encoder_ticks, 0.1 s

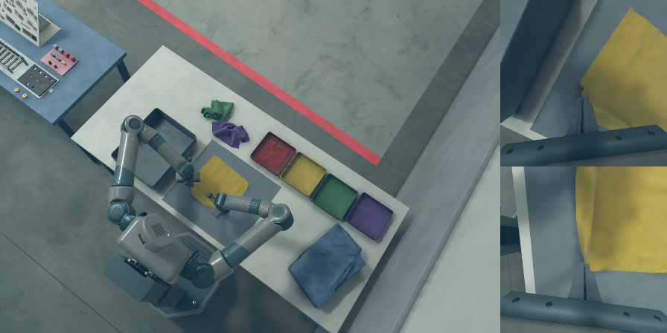R joints 100 22 -122 130 78 -63 27, 415 -84 841, -1 0 -100, 99 -15 -1, 2. L joints 97 37 -120 130 77 -67 132, 440 165 839, 0 0 -100, 61 -79 0, 2. Torso joints 694. Base. Camera 41 -405 2976, 31 16 -94, 57 -82 5
3182,2300,661,3529,2939,1334,2355,2,3153,2468,686,3532,2926,1286,3552,2,694,0,0,2048

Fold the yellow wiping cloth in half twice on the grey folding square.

3190,2301,664,3528,2945,1331,2346,0,3159,2471,693,3529,2939,1282,3570,0,694,0,0,2048
